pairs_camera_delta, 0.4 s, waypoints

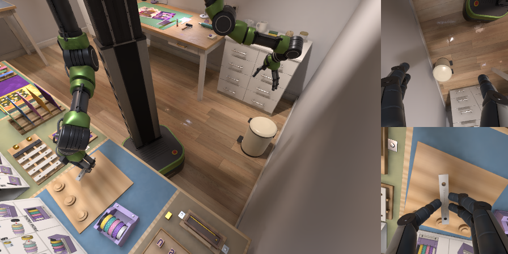R -435 165 728, -2 65 76, 97 19 -13, 11, tips 0 -14 145, 12 15 146, -12 14 147. L 428 -267 1024, -3 65 76, -59 -63 51, 126, tips 0 75 145, 12 -74 147, -12 -74 147. Base. Camera 761, 3 -65 -76

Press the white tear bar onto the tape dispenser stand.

R: position x=+56 y=+29 z=-21 rotation rx=+0.1 ry=-17.6 rz=-21.9 grip=-11 thumb thumb_x=+0 thumb_y=+10 thumb_z=-4 index index_x=+0 index_y=-7 index_z=-2 middle middle_x=+0 middle_y=-10 middle_z=-3 | L: position x=+0 y=+0 z=+0 rotation rx=+0.0 ry=+0.0 rz=+0.0 | base forward=+0 left=+0 turn_left=+0.0
